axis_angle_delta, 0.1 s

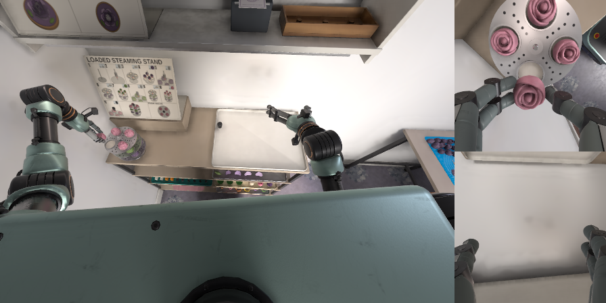R 500 -269 1199, 91 0 -42, 0 100 0, 126, tips 0 -75 146, 12 74 147, -12 74 147. L 520 554 1061, 0 0 -100, -79 -61 0, 33, tips 0 25 145, 12 -25 146, -12 -25 146. Base. Camera 115 -3 1658, 43 -3 -90, -7 -100 0

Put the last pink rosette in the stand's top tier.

right position: 0.0 0.0 0.0; thumb: 0.0 0.0 0.0; index: 0.0 0.0 0.0; middle: 0.0 0.0 0.0
left position: -0.1 -0.1 -1.1; gripper: 1.8; thumb: 0.0 -0.9 -0.3; index: 0.0 0.7 -0.2; middle: 0.0 0.8 -0.2
base: 0.0 0.0 0.0
